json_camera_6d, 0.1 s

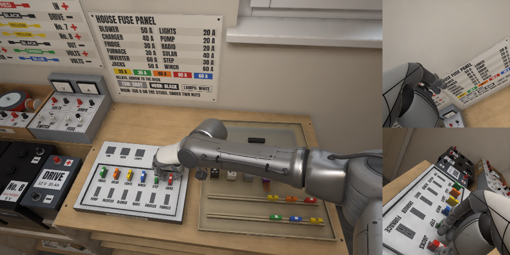R -69 153 715, -1 65 76, -99 -13 9, 17, tips 16 33 134, 25 66 136, 7 66 135, -11 45 62. L -243 -268 359, 3 65 76, -2 76 -65, 104, tips 9 10 133, 25 -112 135, 7 -113 135, -11 -113 131. Base. Camera 711, -3 -65 -76
{"right": {"position": [-0.069, 0.153, 0.715], "rotation": [-0.162, 0.749, -0.642, -0.987, -0.133, 0.094], "gripper": 0.017, "thumb": [0.016, 0.033, 0.134], "index": [0.025, 0.066, 0.136], "middle": [0.007, 0.066, 0.135], "ring": [-0.011, 0.045, 0.062]}, "left": {"position": [-0.243, -0.268, 0.359], "rotation": [0.999, -0.001, -0.037, -0.023, 0.760, -0.650], "gripper": 0.104, "thumb": [0.009, 0.010, 0.133], "index": [0.025, -0.112, 0.135], "middle": [0.007, -0.113, 0.135], "ring": [-0.011, -0.113, 0.131]}, "base": [0.000, 0.000, 0.000]}

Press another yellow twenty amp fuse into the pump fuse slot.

{"right": {"position": [-0.069, 0.142, 0.703], "rotation": [-0.162, 0.749, -0.643, -0.987, -0.133, 0.094], "gripper": 0.023, "thumb": [0.016, 0.032, 0.134], "index": [0.025, 0.069, 0.135], "middle": [0.007, 0.069, 0.135], "ring": [-0.011, 0.044, 0.068]}, "left": {"position": [-0.243, -0.268, 0.359], "rotation": [0.999, -0.001, -0.037, -0.023, 0.760, -0.650], "gripper": 0.104, "thumb": [0.009, 0.010, 0.133], "index": [0.025, -0.112, 0.135], "middle": [0.007, -0.113, 0.135], "ring": [-0.011, -0.113, 0.131]}, "base": [0.000, 0.000, 0.000]}
